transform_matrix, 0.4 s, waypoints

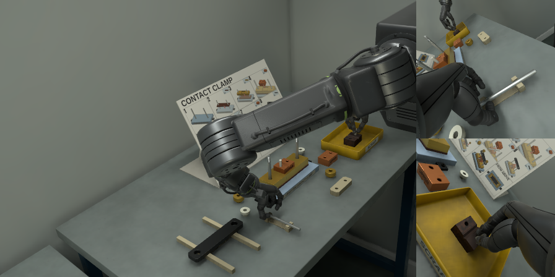R 397 -335 47, 7 3 -100, 94 34 7, 0, tips 12 31 104, 19 42 105, 5 45 105, -8 34 54, -18 33 49. L 372 174 26, -17 0 -98, 1 100 0, 15, tips 14 -20 91, 14 -59 91, 5 -36 62, -8 -34 56, -18 -33 50. Base. Camera -260 971 832, 64 -60 -48, -72 -68 -11
right matrix: -0.341 0.937 0.070 0.397 0.940 0.340 0.026 -0.335 0.001 0.074 -0.997 0.047; gripper: 0.000; thumb: 0.012 0.031 0.104; index: 0.019 0.042 0.105; middle: 0.005 0.045 0.105; ring: -0.008 0.034 0.054; little: -0.018 0.033 0.049
left matrix: -0.985 0.010 -0.173 0.372 0.011 1.000 0.000 0.174 0.173 -0.002 -0.985 0.026; gripper: 0.015; thumb: 0.014 -0.020 0.091; index: 0.014 -0.059 0.091; middle: 0.005 -0.036 0.062; ring: -0.008 -0.034 0.056; little: -0.018 -0.033 0.050
base: 0.000 0.000 0.000

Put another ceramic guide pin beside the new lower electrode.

right matrix: -0.341 0.937 0.070 0.393 0.940 0.340 0.026 -0.325 0.001 0.075 -0.997 0.091; thumb: 0.013 0.038 0.103; index: 0.020 0.041 0.105; middle: 0.005 0.042 0.104; ring: -0.009 0.034 0.052; little: -0.018 0.033 0.048
left matrix: -0.985 0.011 -0.173 0.372 0.011 1.000 -0.001 0.174 0.173 -0.003 -0.985 0.026; gripper: 0.016; middle: 0.006 -0.036 0.063; little: -0.017 -0.033 0.050
